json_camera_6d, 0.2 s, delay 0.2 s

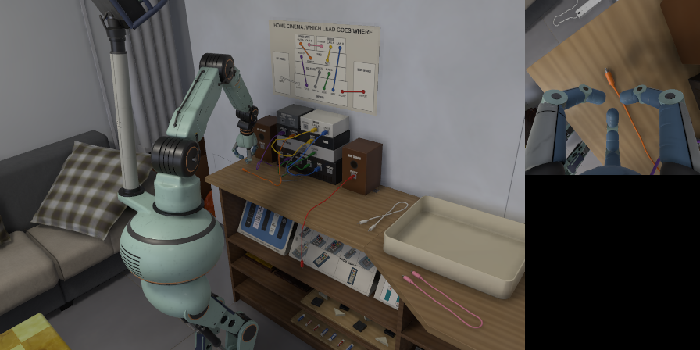R -74 -71 2037, -4 78 63, 97 19 -18, 23, tips 0 -19 133, 17 10 132, -17 10 132. Base. Camera 923, -7 -89 -45
{"arm": {"position": [-0.074, -0.071, 2.037], "rotation": [0.255, -0.602, 0.756, 0.966, 0.189, -0.175], "gripper": 0.023, "thumb": [0.000, -0.019, 0.133], "index": [0.017, 0.010, 0.132], "middle": [-0.017, 0.010, 0.132]}, "base": [0.000, 0.000, 0.000]}

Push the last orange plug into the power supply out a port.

{"arm": {"position": [-0.076, -0.076, 2.036], "rotation": [0.616, -0.505, 0.605, 0.786, 0.447, -0.428], "gripper": 0.023, "thumb": [0.000, -0.019, 0.133], "index": [0.017, 0.010, 0.132], "middle": [-0.017, 0.010, 0.132]}, "base": [0.000, 0.000, 0.000]}
